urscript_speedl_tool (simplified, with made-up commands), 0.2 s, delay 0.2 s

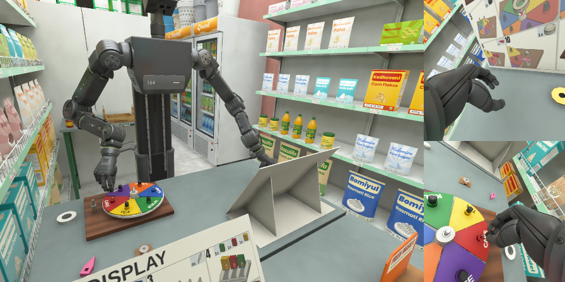R -361 433 705, 0 100 0, 1 0 -100, 7, tips 13 29 104, 21 48 105, 5 49 106, -8 35 49, -18 34 45. L 281 482 923, -1 100 0, -99 -1 10, 32, tips 12 -17 104, 20 -62 105, 6 -61 105, -8 -34 55, -18 -32 50. Base. Camera 540, 1 32 95, 100 -3 0

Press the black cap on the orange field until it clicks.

right: speedl(in_tool([0.001, 0.001, 0.000, 0.00, 0.00, 0.00]), a=5)
right: rq_move(255)
right: set_thumb([0.000, 0.000, 0.000])
right: set_index([0.000, 0.000, 0.000])
right: set_middle([0.000, 0.000, 0.000])
right: set_ring([0.000, 0.000, 0.000])
right: set_little([0.000, 0.000, 0.000])
left: speedl(in_tool([-0.001, -0.170, 0.016, -0.03, 0.00, -0.63]), a=5)
left: rq_move(155)
left: set_thumb([0.000, 0.000, 0.000])
left: set_index([0.000, 0.000, 0.000])
left: set_middle([0.000, 0.000, 0.000])
left: set_ring([0.000, 0.000, 0.000])
left: set_little([0.000, 0.000, 0.000])
set_base([0.000, 0.000, 0.00])
